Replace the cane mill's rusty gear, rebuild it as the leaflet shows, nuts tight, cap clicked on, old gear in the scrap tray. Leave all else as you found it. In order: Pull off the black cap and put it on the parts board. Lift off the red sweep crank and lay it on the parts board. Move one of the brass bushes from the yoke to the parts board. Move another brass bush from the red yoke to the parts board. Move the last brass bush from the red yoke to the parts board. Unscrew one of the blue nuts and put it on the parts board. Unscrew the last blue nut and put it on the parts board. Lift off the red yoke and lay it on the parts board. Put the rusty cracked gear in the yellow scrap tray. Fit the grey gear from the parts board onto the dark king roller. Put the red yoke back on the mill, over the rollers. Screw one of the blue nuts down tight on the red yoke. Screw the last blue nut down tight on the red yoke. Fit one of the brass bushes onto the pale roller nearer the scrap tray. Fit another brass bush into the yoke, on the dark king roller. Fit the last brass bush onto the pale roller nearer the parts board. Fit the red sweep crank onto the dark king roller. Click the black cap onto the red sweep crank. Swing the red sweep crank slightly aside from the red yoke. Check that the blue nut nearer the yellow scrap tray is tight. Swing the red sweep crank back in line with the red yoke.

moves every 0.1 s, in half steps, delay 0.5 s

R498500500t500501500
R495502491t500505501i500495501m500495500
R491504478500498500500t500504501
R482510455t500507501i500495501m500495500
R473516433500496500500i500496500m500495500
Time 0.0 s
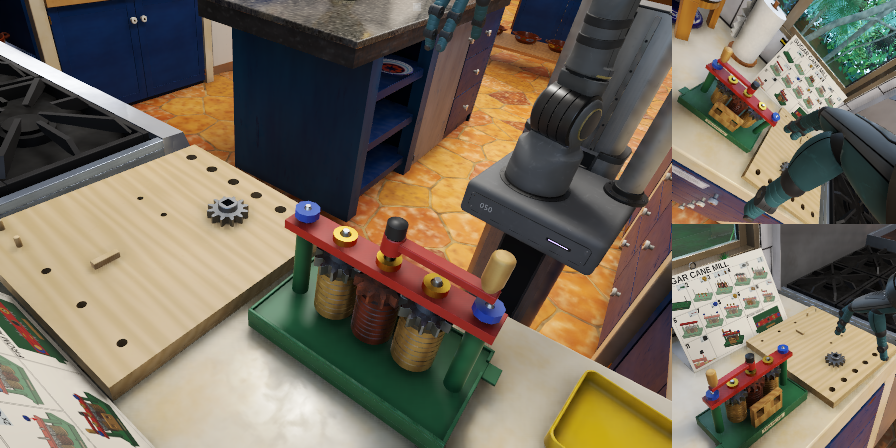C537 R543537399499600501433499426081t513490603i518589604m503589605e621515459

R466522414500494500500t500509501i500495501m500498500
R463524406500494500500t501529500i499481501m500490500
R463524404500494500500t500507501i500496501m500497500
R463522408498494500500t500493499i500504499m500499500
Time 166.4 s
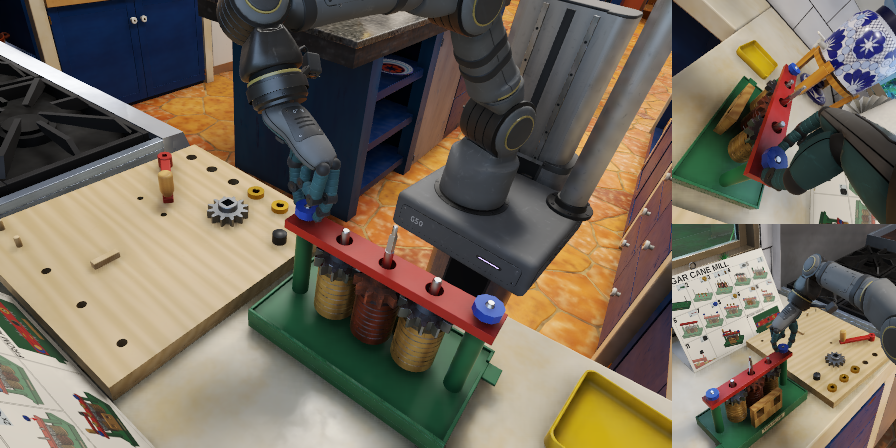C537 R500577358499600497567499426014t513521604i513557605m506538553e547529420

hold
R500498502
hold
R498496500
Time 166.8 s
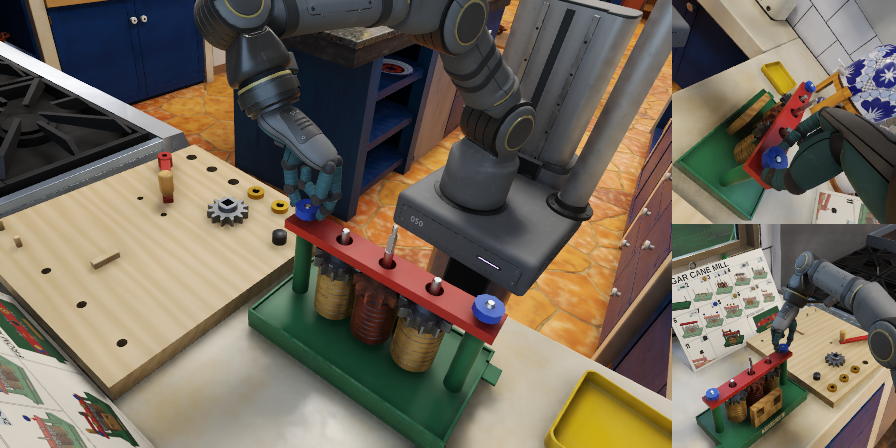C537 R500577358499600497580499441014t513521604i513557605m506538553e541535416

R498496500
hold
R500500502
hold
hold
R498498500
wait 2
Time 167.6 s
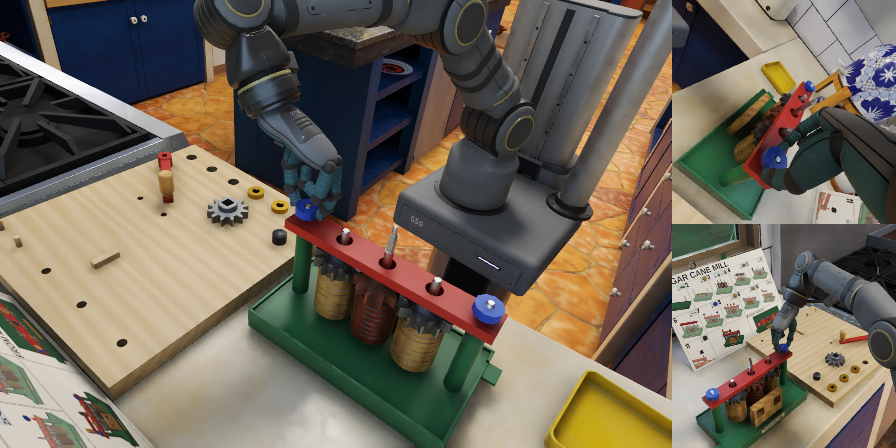C537 R500577358499600497580499440014t513521604i513557605m506538553e541535416

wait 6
R500500500
hold
hold
hold
hold
Rt500505499i501494499
Rt500501500i500499500
Rt500499500i500501500
Rt500499500i500501500
Rt500498500i500502500
Rt500497500i500503500
hold
Rm500499502
Ri500501500m500500505
Rt500499500i500501500m500500505
Rm499500505
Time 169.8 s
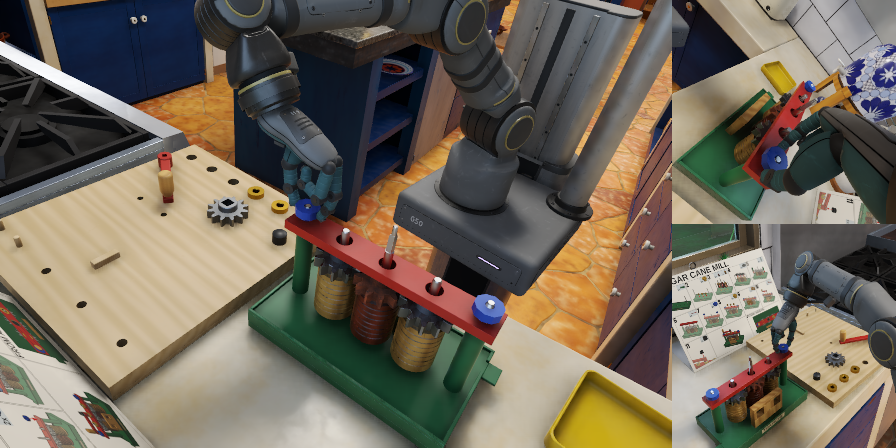C537 R500577358499600497580499440017t513519604i513559605m506538553e541535416

Rm499500505
Rm500499504
hold
Rm500500501
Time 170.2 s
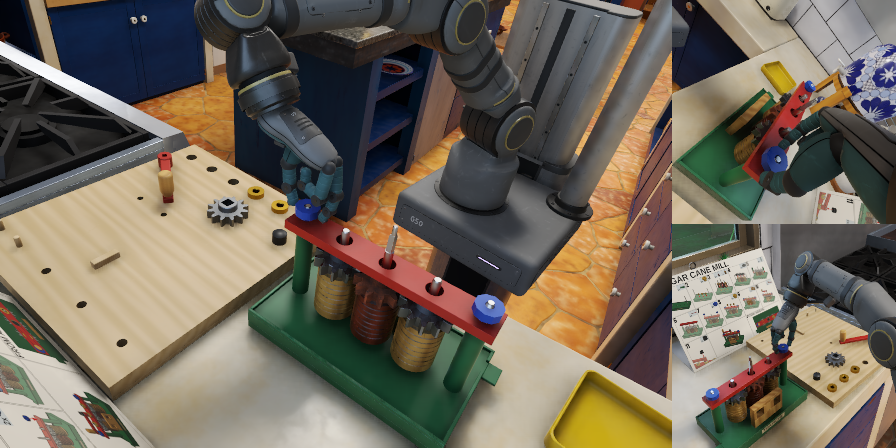C537 R500577358499600497580499441020t513517604i513562605m506537555e541535416

hold
hold
R500500500500510500500
R500500500500532500500
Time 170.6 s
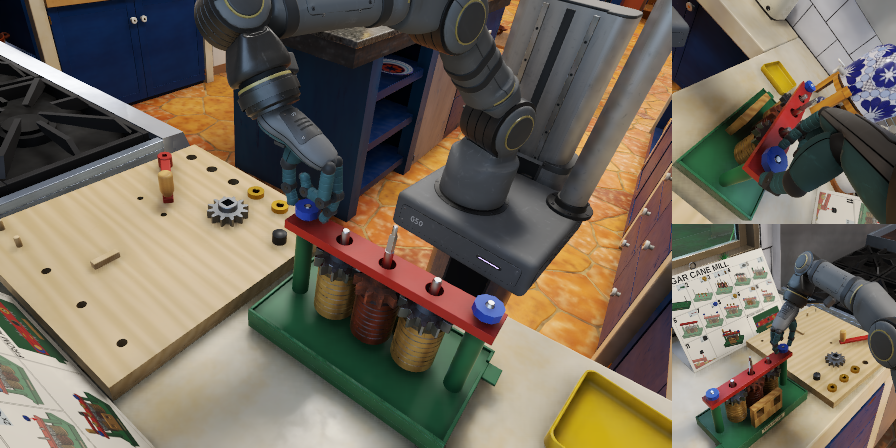C537 R500577358499600497580499441021t513516604i513563605m505537561e541535416

R500498502500554500500
R500498502500566500500
R500498502500572500500
R500498500500574500500
R500498500500576500500
R498498502500576500500
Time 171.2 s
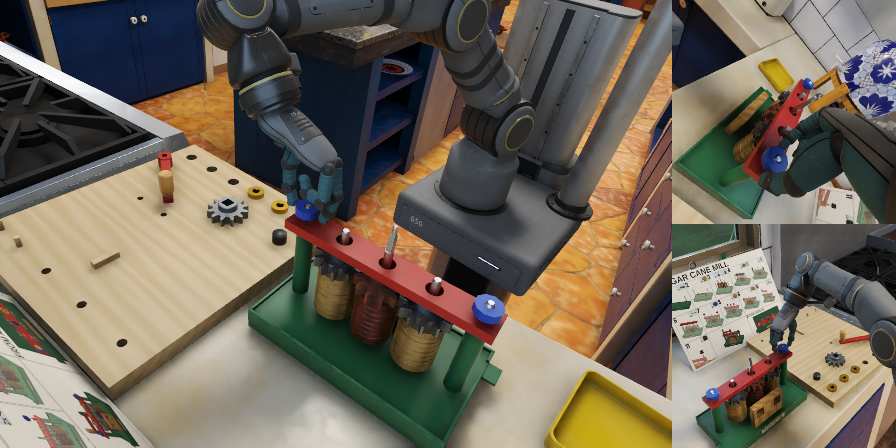C537 R500577358499600497576499435021t513516604i513563605m505537562e543533417

R498498500500576500500
R498498500500574500500
R500500500500574500500
R500500502500576500500
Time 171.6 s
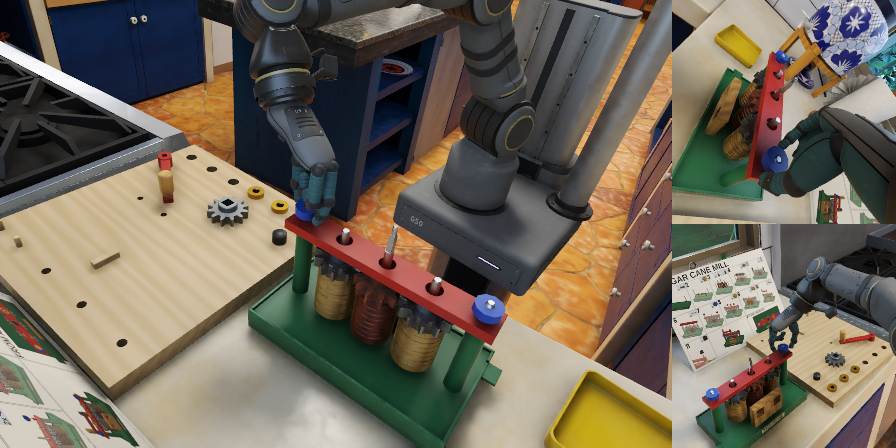C537 R500577358498600498543499410021t513516604i513563605m505537562e552525423

R500498500500574502500
R500498500500570502500
R500498498500564500500
R500500498498562500500
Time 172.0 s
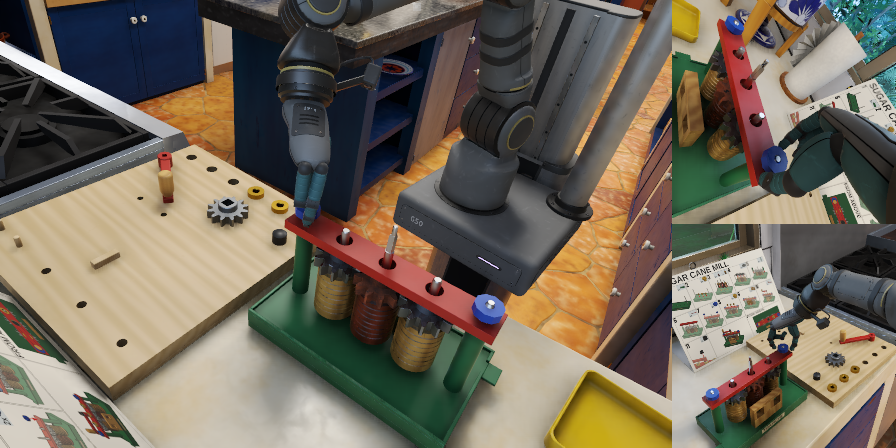C537 R501577358498600499498499400021t513516604i513563605m505537562e562519427

R498500498498560500500
R498500500500560500500
R498498500500562500500
R498498500500562500500
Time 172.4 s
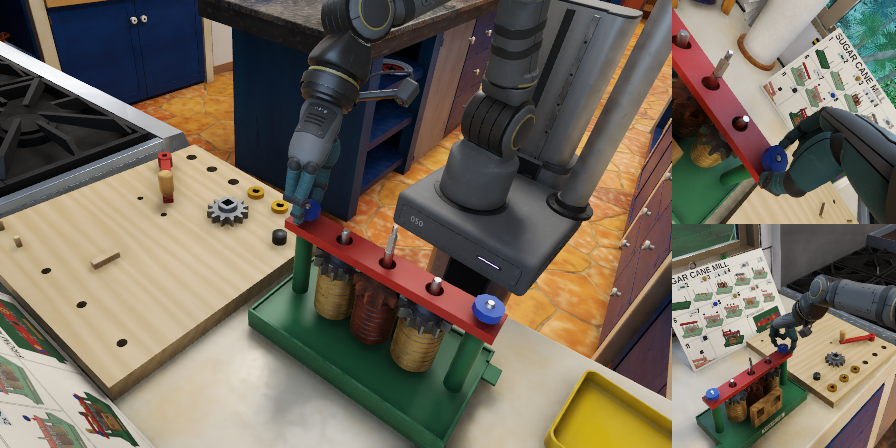C537 R501577358497600500454499411021t513516604i513563605m505537562e570516431

R496500499500566500500
R496500499500570500500
R496500499500574500500
R498498500500576500500
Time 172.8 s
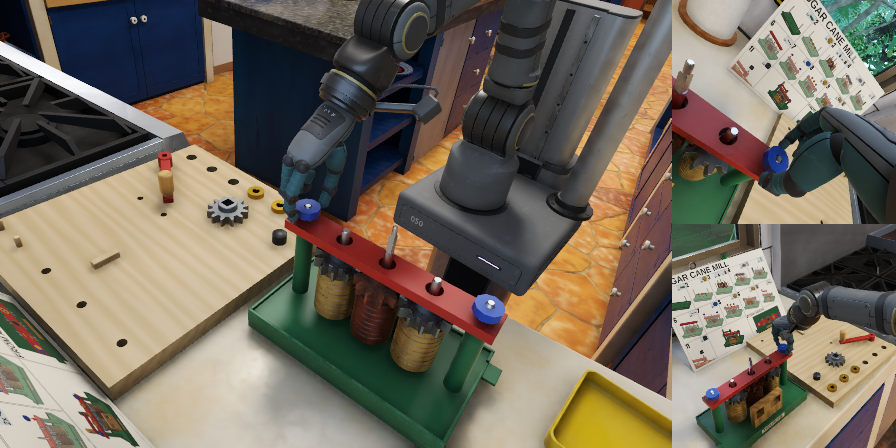C537 R501577358498600501425499434021t513516604i513563605m505537562e573516431

R498500500500576500500
R498500500500576500500
R498500500500576500500
R500500502500576500500
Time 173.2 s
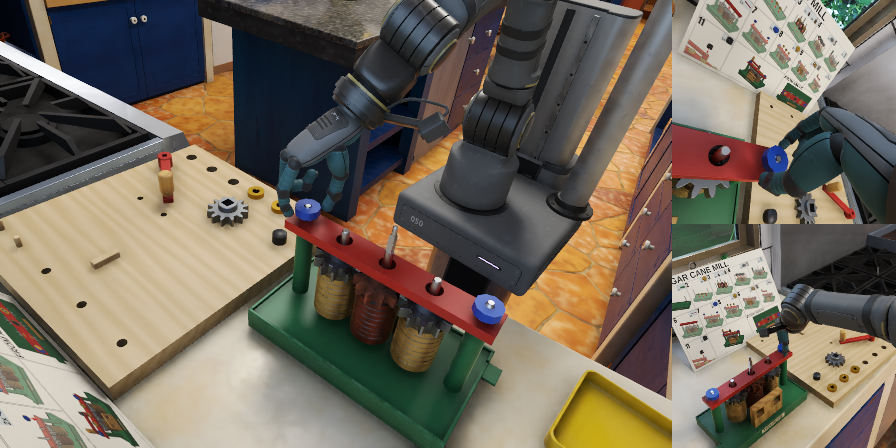C537 R501577357498600502405499468021t513516604i513563605m505537562e573516428

R500500502500576500500
R500500500502560500500
R498500500502534500500
hold
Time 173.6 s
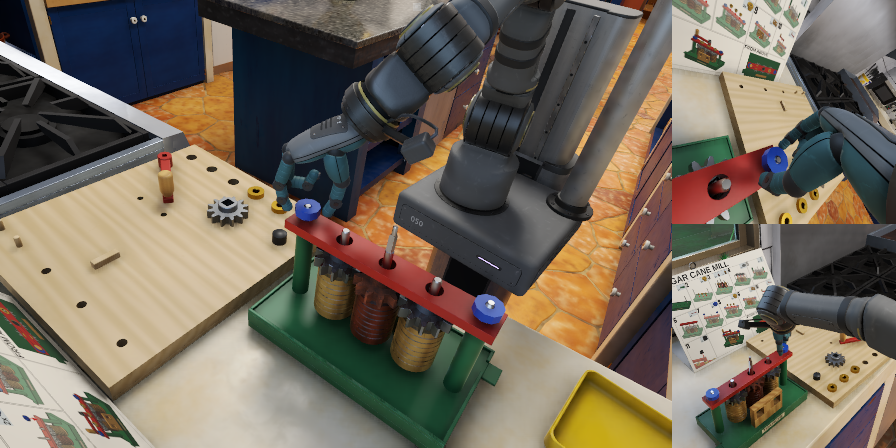C537 R500577357499600502401499513021t513516604i513563605m505537562e570519421

R500500500500502500500
hold
hold
hold
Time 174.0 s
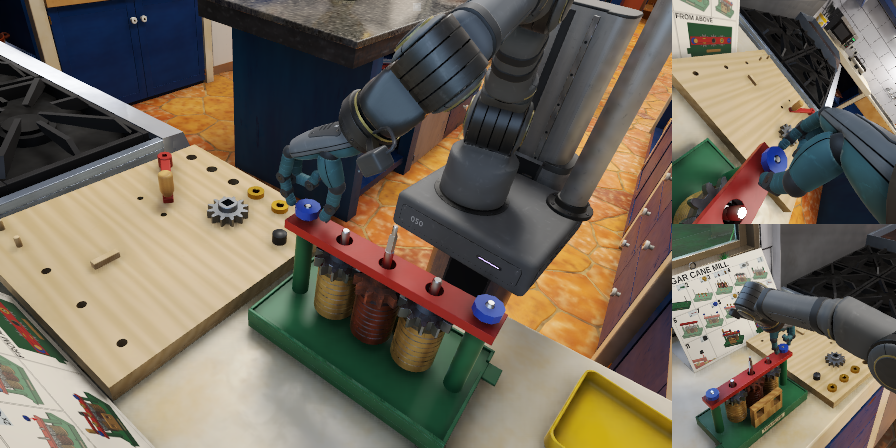C537 R500577357500600502417499555021t513516604i513563605m505537562e566524411

Rt500503500i500497500
Rt500505500i500495500
hold
Rt500504500i500495500
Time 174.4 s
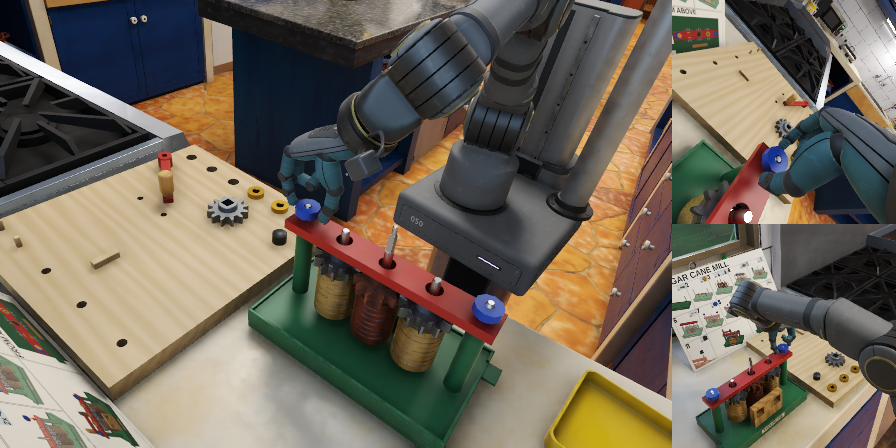C537 R500577357500600503420499560021t513516604i513563605m505537562e566525409

Rt500504500i500501500
Rt499501500i500497500
Rt500505499i501493499m500500499
Rt500509497i501488497m500500497
hold
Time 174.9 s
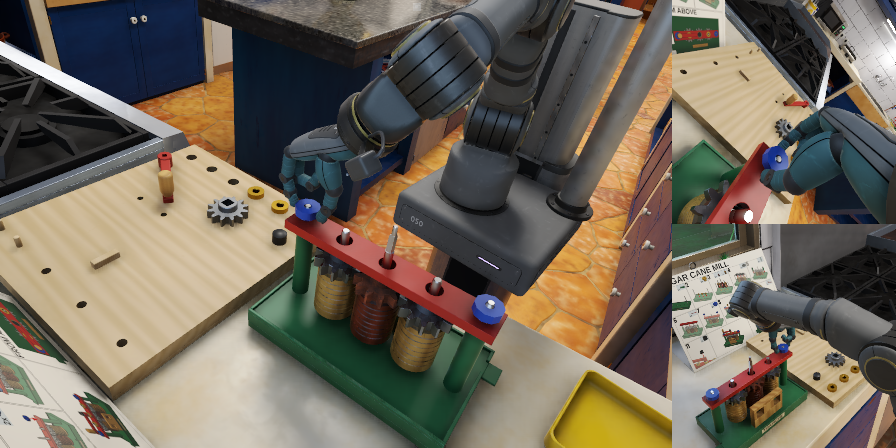C537 R500577357500600503420499560016t513520604i513560605m505537562e566525409

Rt500511498i501488497m500500497
Rm500500497
hold
Rm500500497
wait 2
Rm500500498
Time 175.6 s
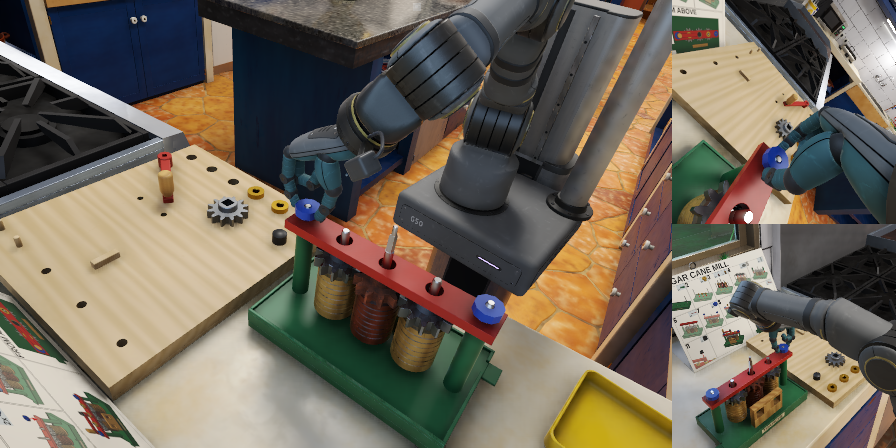C537 R500577357500600503420499560013t513521604i512558605m505537559e566525409

hold
hold
Rm500501499
hold
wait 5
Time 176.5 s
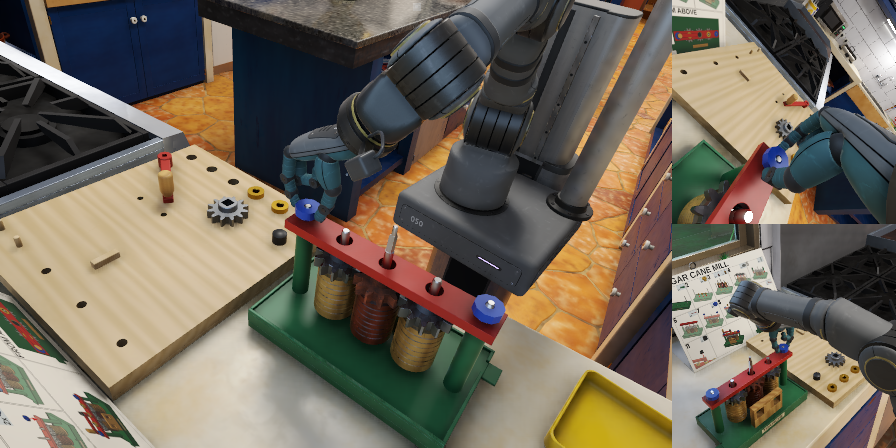C537 R500577357500600503420499560013t513522605i512558605m505538553e566525409

hold
R500500502500492500500
R500500502500464500500
R500500502500432500500
R500498502500410500500
R500498502500404500500
R500500502500402500500
R500498502500404500500
R500498500500410500500
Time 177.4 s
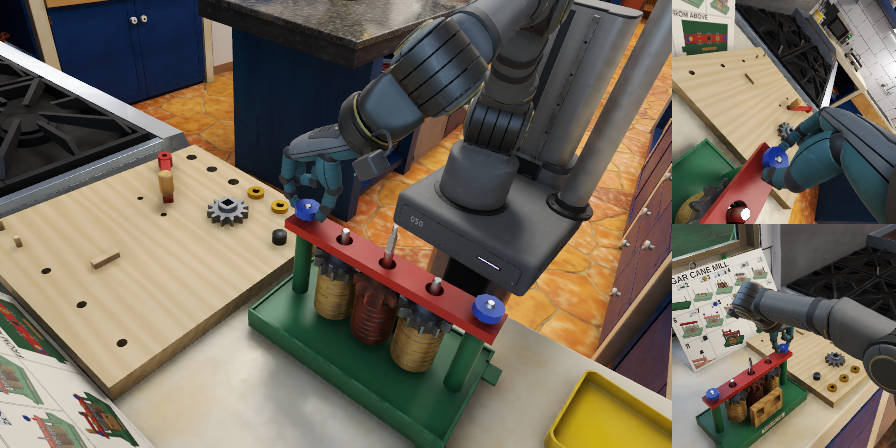C537 R500577357500600503413499550013t513522605i512558605m505538553e567524410

R500498500498418500500
R498498500498424500500
R498498502498428500500
R498498502500432502500
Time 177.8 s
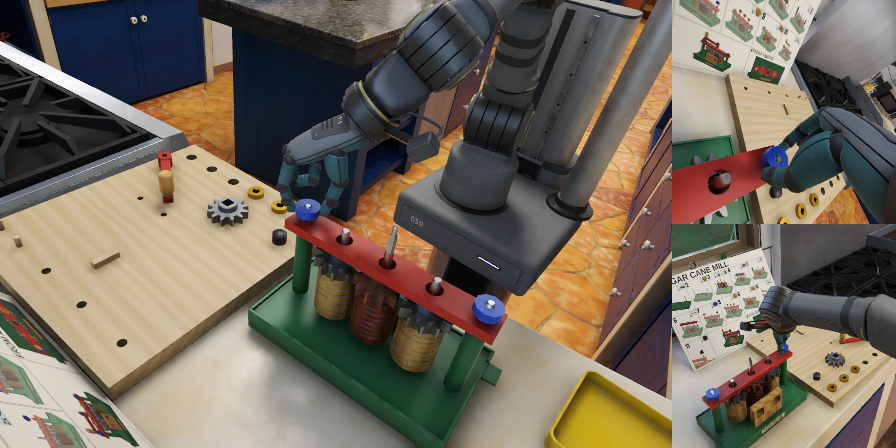C537 R501577357499600503400499494013t513522605i512558605m505538553e571518423

R498498502500436502500
R498498502500438502500
R498498502500438500500
R498500502500434500500
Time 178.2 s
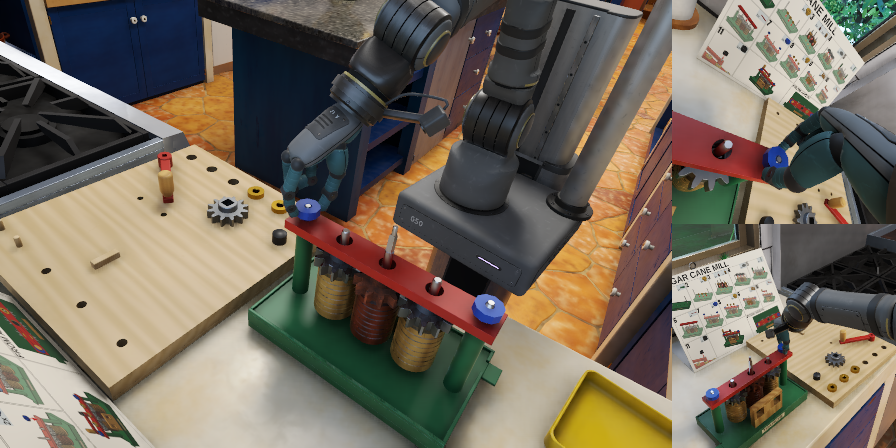C537 R501577357498600501415499447013t513522605i512558605m505538553e573516430

R498500500500422500500
R498500500500410500500
R498498500500402500500
R498498500500400500500
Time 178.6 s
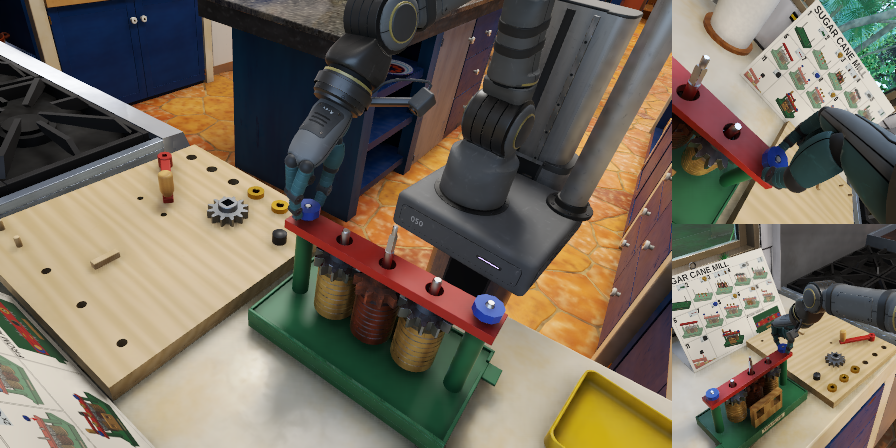C537 R501577358497600500442498418013t513522605i512558605m505538553e572516431

R498500502500400500500
R500500502500404500500
R500500502500412498500
R500500502500420498500
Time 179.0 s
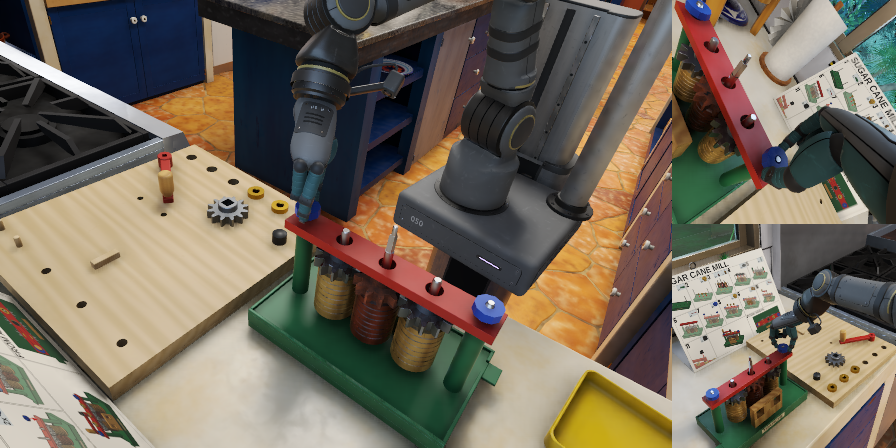C537 R501577358497600499486499401014t514522605i512558605m505538553e566517429

R500500502500424498500
R500500502500436500500
R498500502502460500500
hold
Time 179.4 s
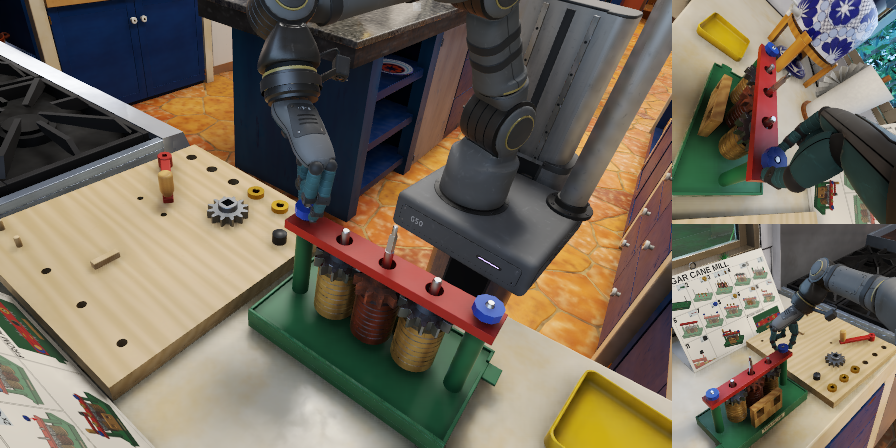C537 R500577358497600497544499410014t514521605i512558605m505538553e554523424

hold
R500500500500500500500
Rt498511497
hold
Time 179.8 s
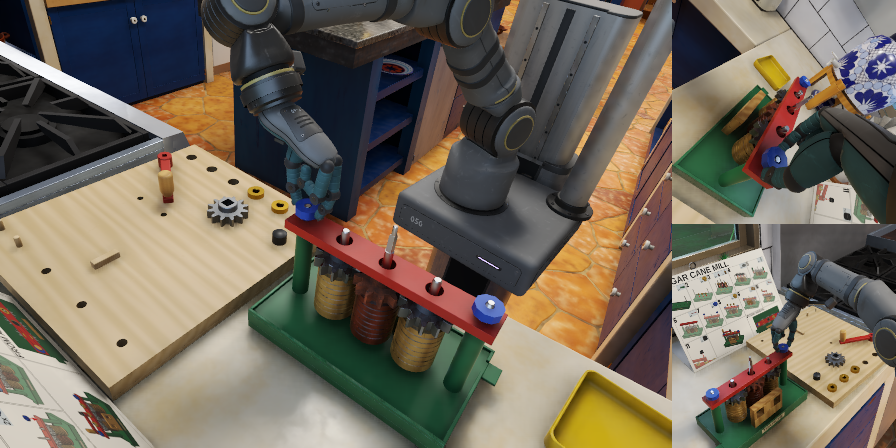C537 R500577358499600496578498437014t514521605i512558605m505538553e543533418

hold
hold
R498498500
R498496500
hold
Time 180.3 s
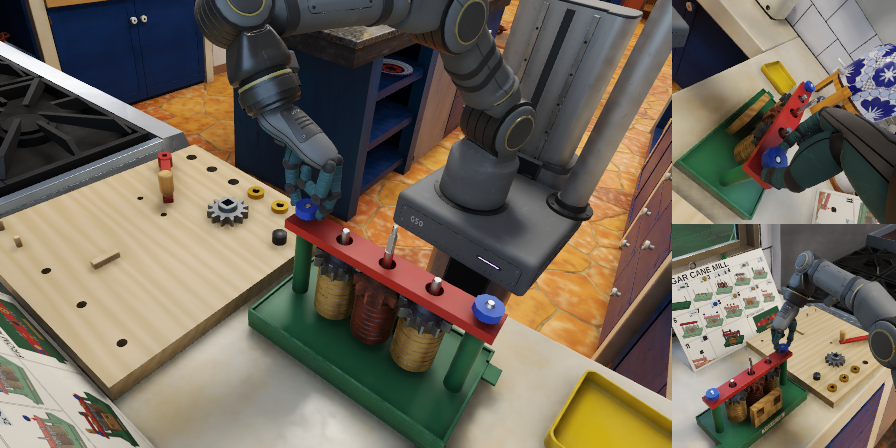C537 R500577358499600497580499440014t513521605i512558605m505538553e542535416

R500500500
hold
hold
hold
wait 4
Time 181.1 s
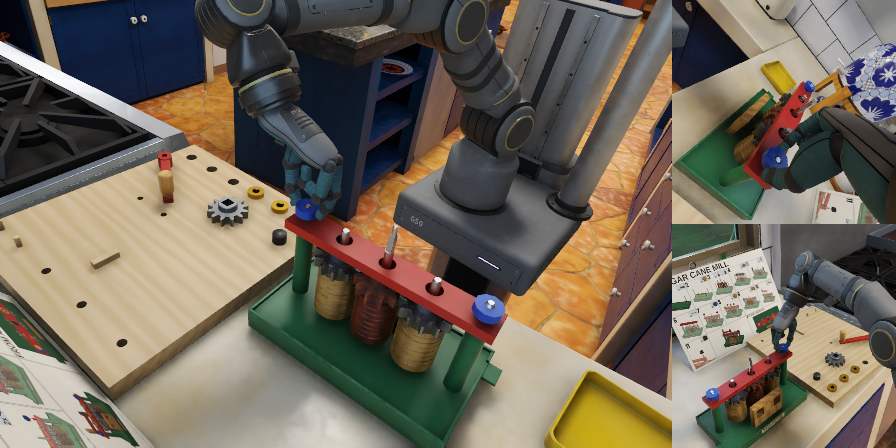C537 R500577358499600497580499440015t513520605i512558606m505538553e542535416

hold
Rt501511497
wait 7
Rt500506499i501494499
Rt500501500i500499500
Rt500499500i500501500
Rt500499500i500502500
Rt500498500i500502500
Rt500497500i500503500
Rt500496500i500503500m500499503
Rm500500505
Rm500500505
Rm500500505
Rm500499504
Rm500499503
Rm500500502
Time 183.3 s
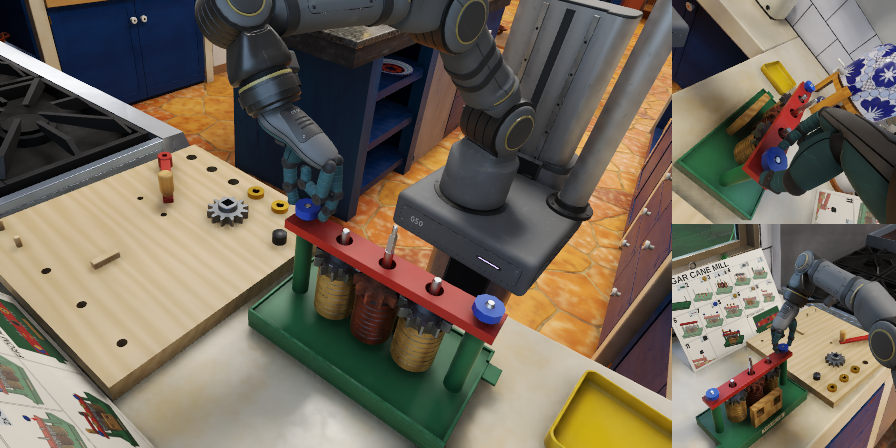C537 R500577358499600497580499440020t513517605i512562606m505537555e542535416

hold
hold
hold
hold
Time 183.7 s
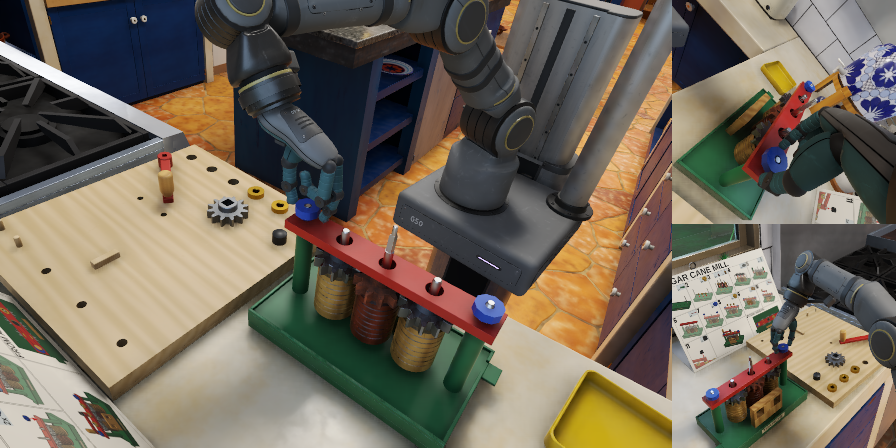C537 R500577358499600497580499440022t513515605i512563606m505536561e542535416

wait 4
R498500500502500498500
R498502498
R498502498504500499500
hold
R500500500
hold
hold
Rt500506500i501494500
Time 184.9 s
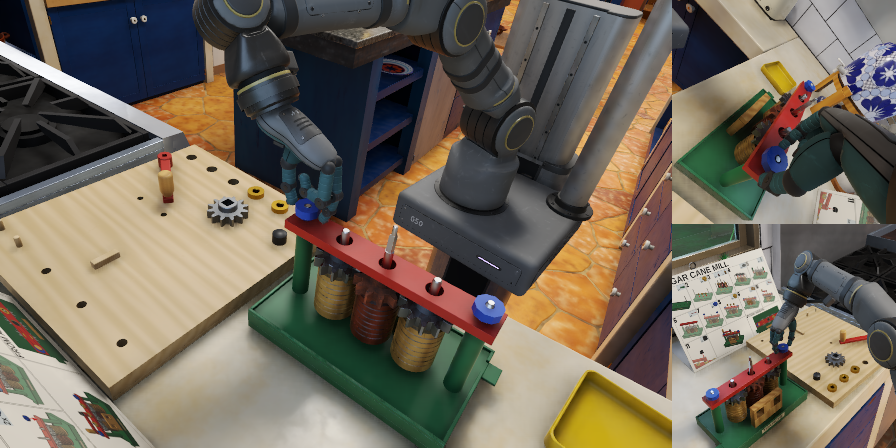C537 R500577358500600498580499440022t513515605i512563606m505537562e541535416

hold
Ri500494500
Rt499500500i500494500
Rt500503499i500496499
Rt500508498i501493498m500500499
Rt501512497i502489497m500500497
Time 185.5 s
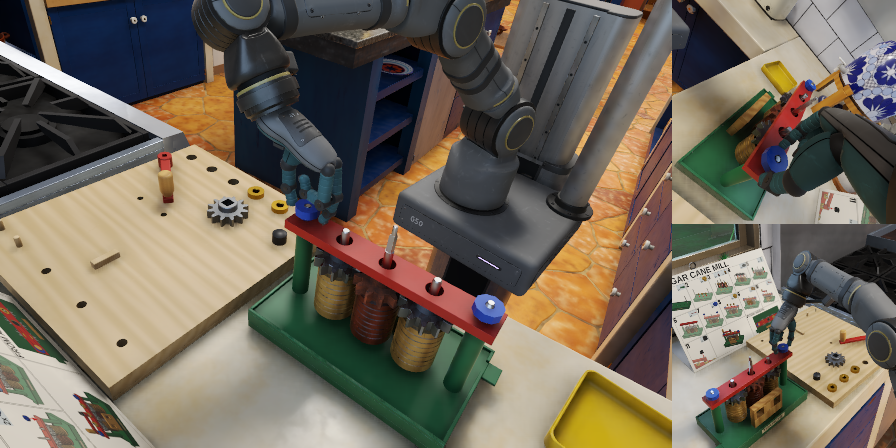C537 R500577358500600499580500440021t513516605i512562606m505537562e541536415

Rt501512497
Rt500512497i501489497m500500497
Rm500500497
hold
Rm500500497
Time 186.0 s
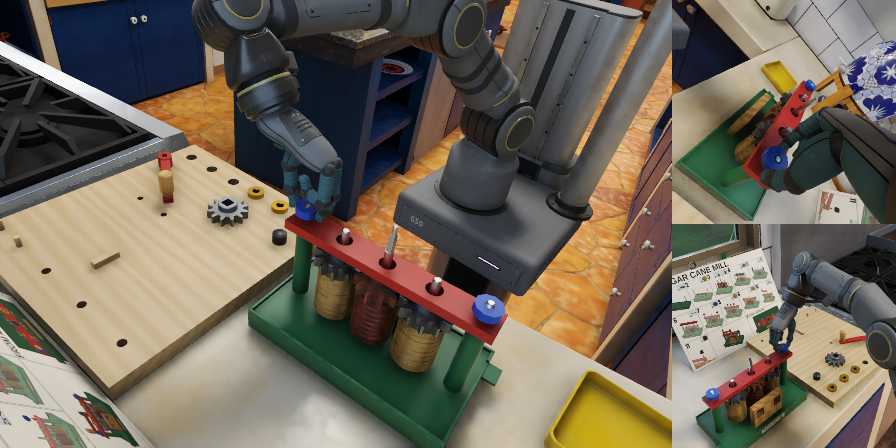C537 R500577358500600499580500440014t513520605i513557605m505537561e541536415

hold
hold
Rm500500498
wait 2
Rm500501499
hold
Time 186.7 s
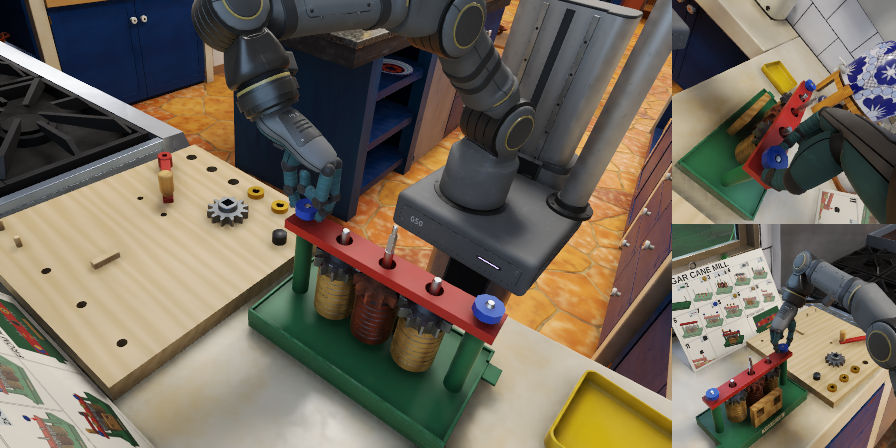C537 R500577358500600499580500440014t513521604i512557605m505537555e541536415

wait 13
Rt500506499i501494499
Rt500499500i500499500
Ri500501500
Rt500499500i500502500
Rt500498500i500502500
Rt500497500i500503500
hold
Rt500499500i500503500m500499503
Rm500499506
Rm500498506
Rm500500505
Rm500500504
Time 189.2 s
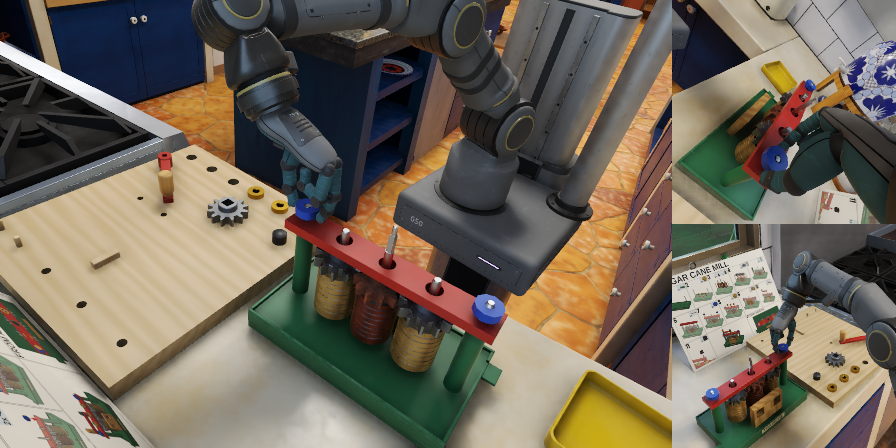C537 R500577358500600499580500440019t513517604i512560606m505538553e541536415

hold
hold
hold
hold
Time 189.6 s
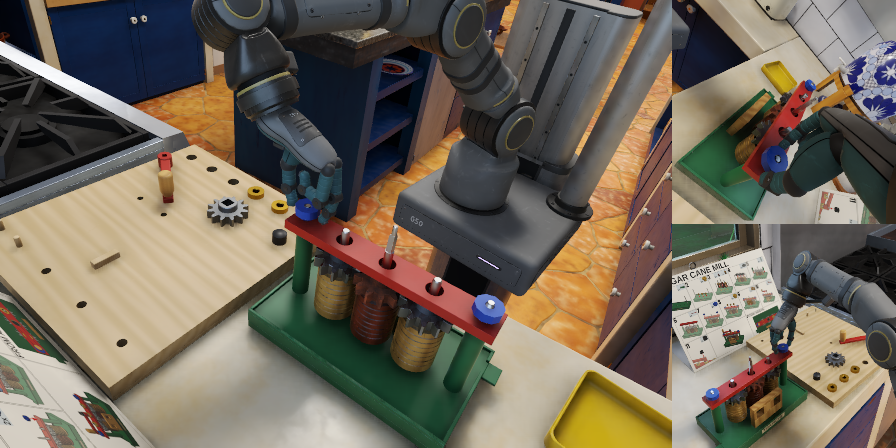C537 R500577358500600499580500440021t513516604i512563606m505537557e541536415

hold
R500500500500512500500
R500500500500536500500
R500498502500556500500
R500498502500568500500
R500498502500572500500
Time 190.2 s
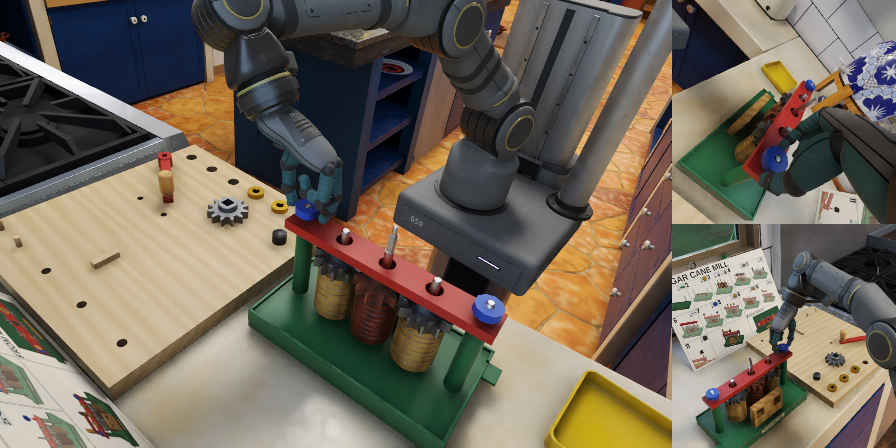C537 R500577358500600499580500440021t513516604i512563606m506536562e541536415

R500498500500574500500
R500498500500574500500
R498500500500574502500
R498500500500576502500
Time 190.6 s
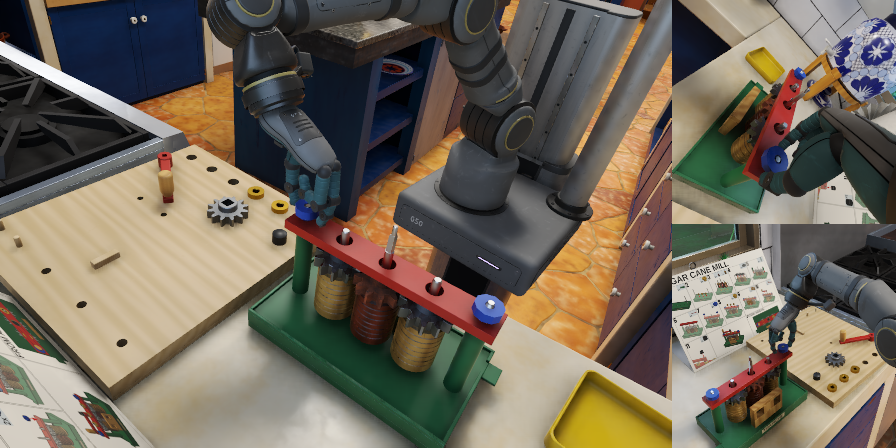C537 R500577358500600499565500424021t513516604i512563606m506536562e544532418

R500500502500576502500
R500498502500576500500
R500498502500574500500
R500498500500574500500
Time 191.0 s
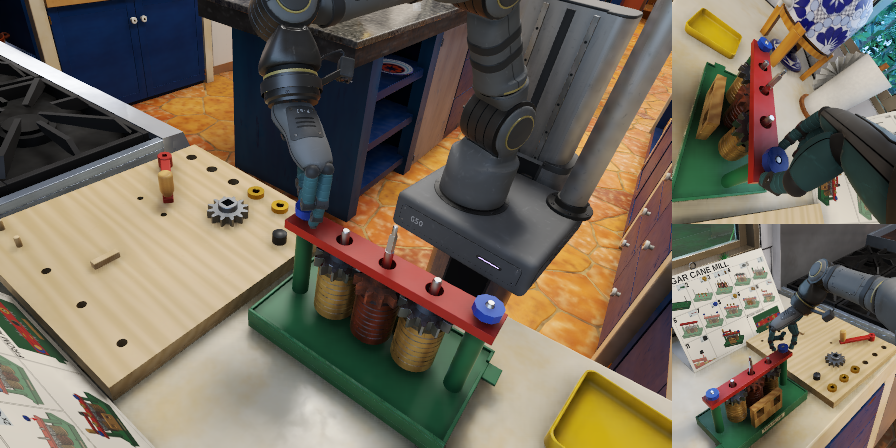C537 R501577358500600500525500403021t513516604i512563606m506536562e554523424

R500498500500570500500
R498498500500566500500
R498498498500564502500
R498500498500564502500
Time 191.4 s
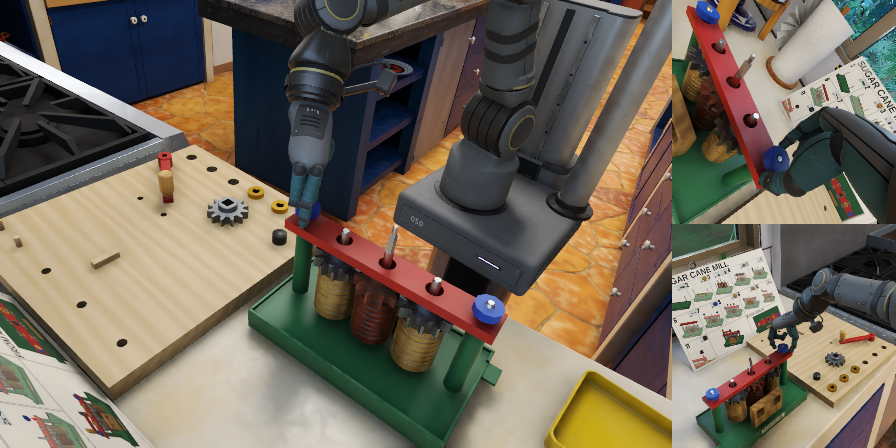C537 R501578358499600500479500402021t513516604i512563606m506536562e564518428

R500500498500564500500
R498500500500564500500
R498500500500564500500
R498500500500568500500
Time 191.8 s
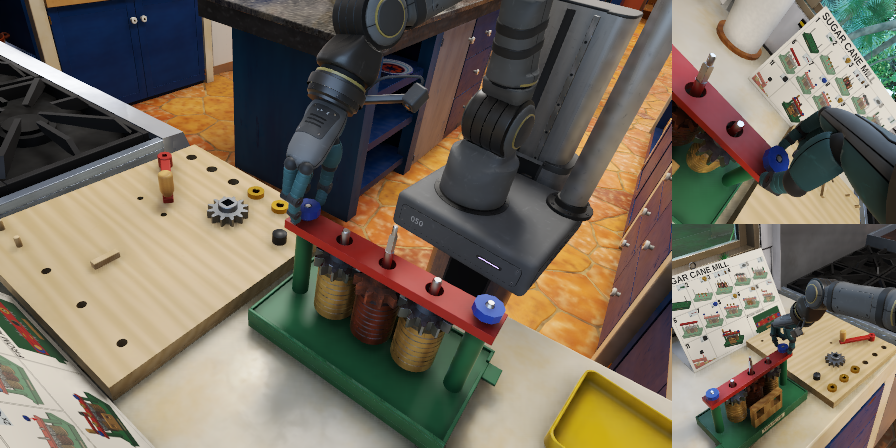C537 R501577358499600501440500420021t513516604i512563606m506536562e571516431

R498498500500572500500
R498498500500576500500
R498500500500576502500
R498500500500576502500
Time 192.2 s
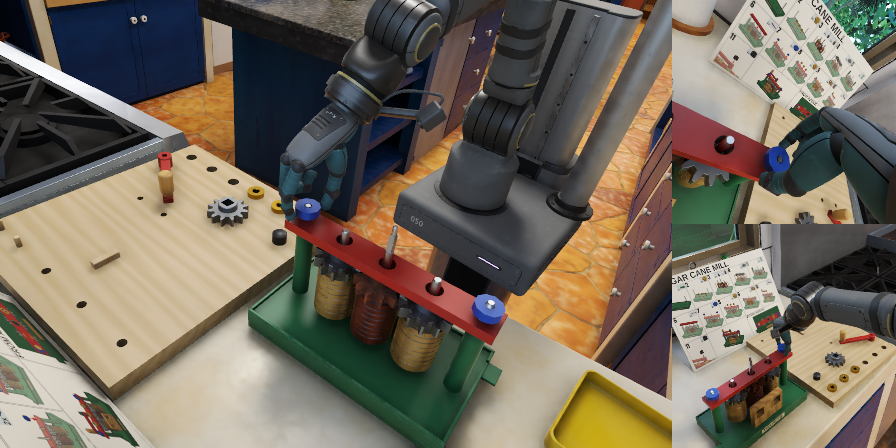C537 R501577357499600501414500448021t513516604i512563606m506536562e573516430

R498500500500576500500
R498500500500576500500
R498500500502576500500
R500500500502572500500
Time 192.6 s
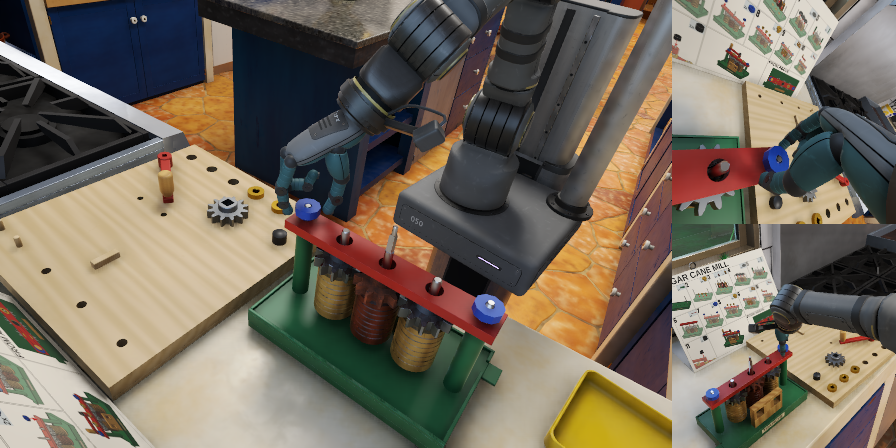C537 R501577357500600501401500489021t513516604i512563606m506536562e572517426

R500500500502550500500
hold
R500500502500506500500
hold
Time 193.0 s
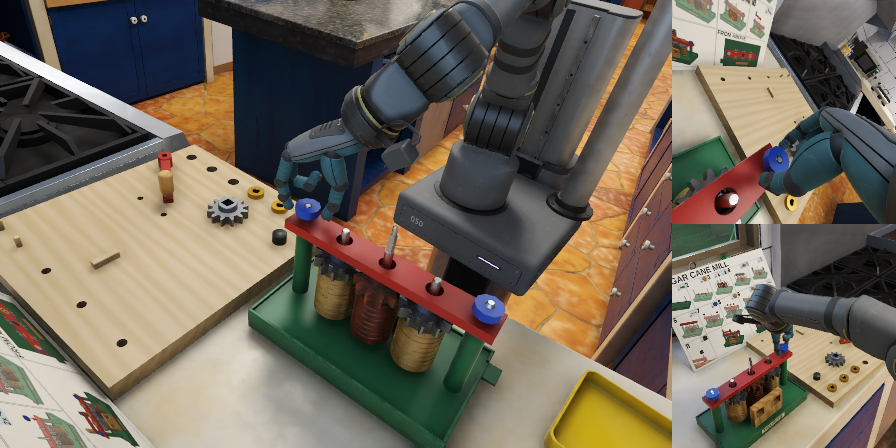C537 R500577357500600501405500530021t513516604i512563606m506536562e569520417

R498500502
hold
hold
Rt500505500i501493500
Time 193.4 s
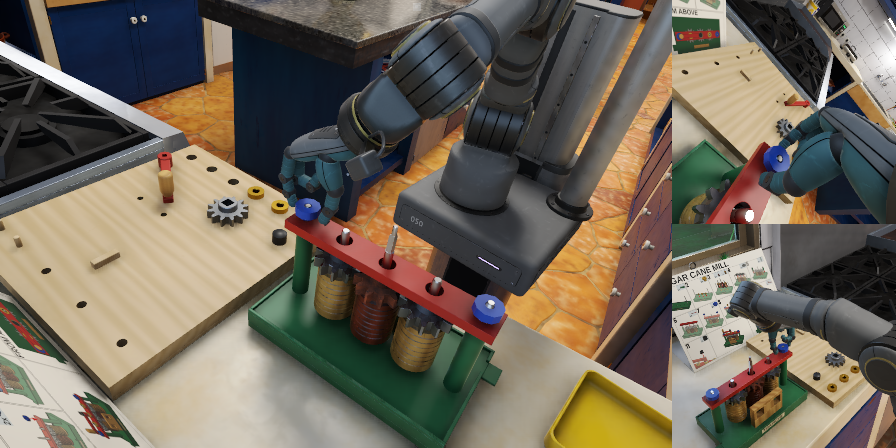C537 R500577357500600502420499560021t513516604i512563606m506536562e566525409

hold
Ri500493500
Rt500504500i500499499
Rt500503500i500495499
Rt500507499i501490498m500500499
Rt501510497i502486497m500500497
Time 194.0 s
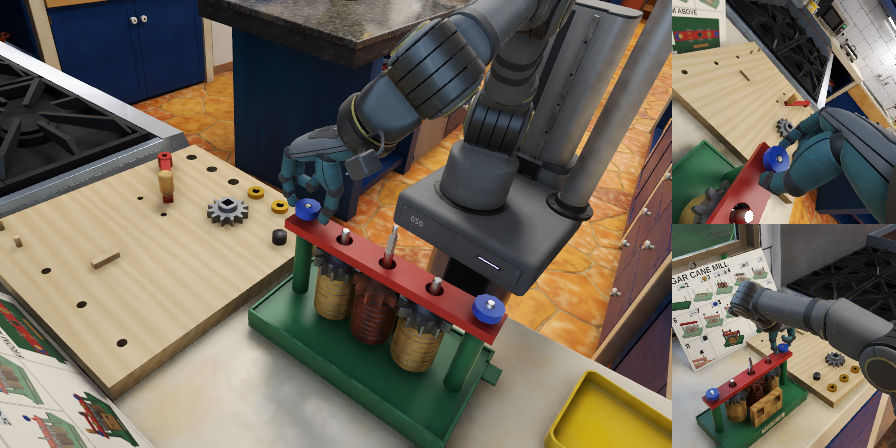C537 R500577357500600502420499560019t513517604i512562606m506536562e566525409

hold
Rt501511497i502486496m500500497
Rm500500497
hold
Rm500500497
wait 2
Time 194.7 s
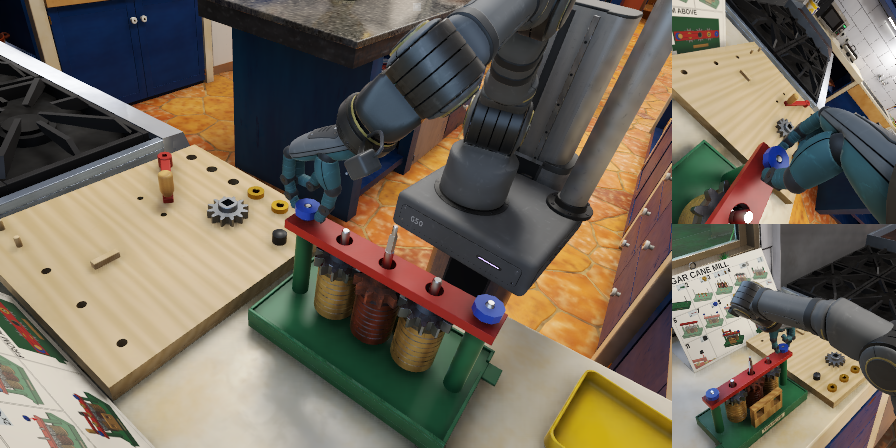C537 R500577357500600502420499560013t513521604i513557606m506536559e566525409

Rm500500498
hold
R500498502
Rm500501499
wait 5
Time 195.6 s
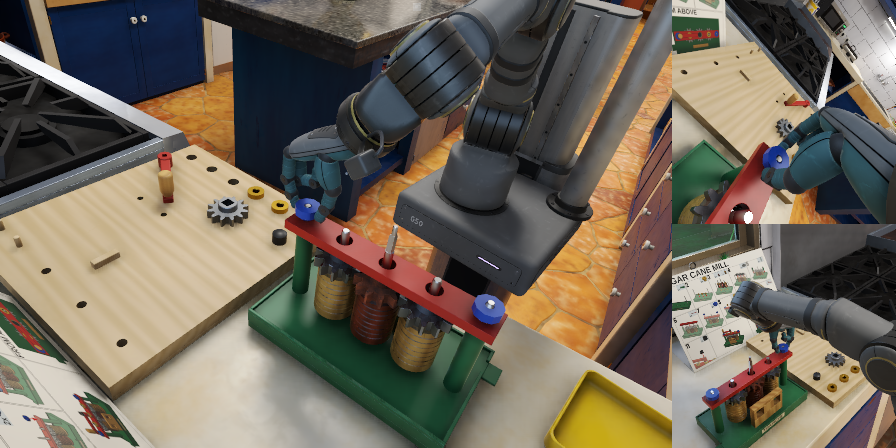C537 R500577357500600502420499560013t513521604i513557606m506537554e566525409

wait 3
R500498500500494500500
R498498500500482500500
R498498500500470500500
R498498500500462500500
R500498500500462500500
R500498500500462500500
R500498500500462500500
R498498500498462500500
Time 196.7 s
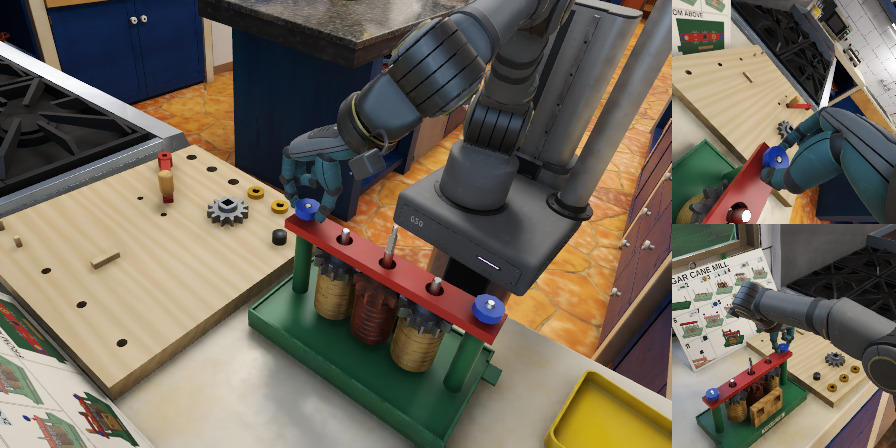C537 R500577357500600502416499555014t514521604i513557605m506537553e567524410

R498498502498462500500
R498498500498462500500
R500498500500462500500
R500498500500462500500
